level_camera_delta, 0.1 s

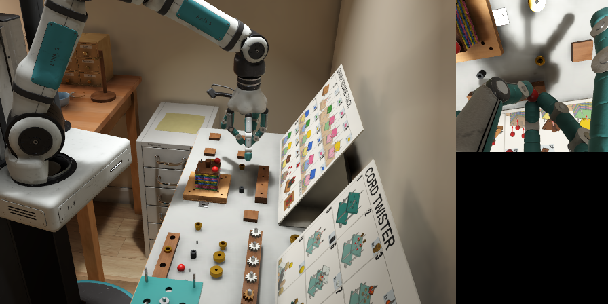R 63 552 1048, 0 100 0, 94 0 33, 10, tips 0 -12 147, 92 -30 144, 8 11 147, -8 11 147, -89 -28 145. Base. Camera 658, 1 49 87, 100 -3 0

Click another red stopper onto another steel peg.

R482496490500484500490t500506497i500500500m496495497r503495497l500500500 B500500500
